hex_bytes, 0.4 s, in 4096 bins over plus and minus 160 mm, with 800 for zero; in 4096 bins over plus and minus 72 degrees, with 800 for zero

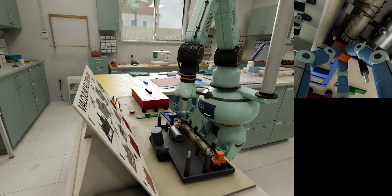R 158 280 584, 0 100 0, -97 0 -23, 11, tips 0 -12 146, 12 6 147, -13 7 147. Base. Camera 353, 1 33 94, 100 -2 0

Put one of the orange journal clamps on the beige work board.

803801661800800800FFF800800800800800800800800800800800800
